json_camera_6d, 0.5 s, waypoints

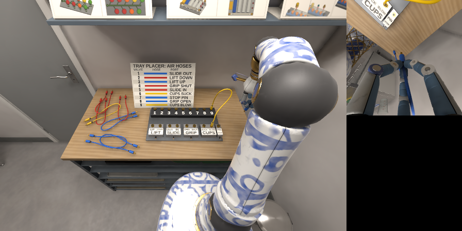R 350 -51 634, 19 64 74, 94 -33 4, 4, tips 0 -13 147, 9 2 147, -8 3 147. Base. Head 0 50. Camera 733, 0 -64 -77
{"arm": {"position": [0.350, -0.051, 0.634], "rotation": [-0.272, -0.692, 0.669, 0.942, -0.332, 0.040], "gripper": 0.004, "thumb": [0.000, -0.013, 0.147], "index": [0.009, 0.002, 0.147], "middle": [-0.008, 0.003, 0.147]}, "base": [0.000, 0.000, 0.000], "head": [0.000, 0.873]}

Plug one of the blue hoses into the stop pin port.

{"arm": {"position": [0.327, -0.040, 0.626], "rotation": [-0.655, -0.530, 0.539, 0.731, -0.626, 0.273], "gripper": 0.000, "thumb": [0.000, -0.002, 0.141], "index": [0.005, -0.004, 0.144], "middle": [-0.002, -0.001, 0.143]}, "base": [-0.001, 0.000, 0.001], "head": [0.000, 0.873]}
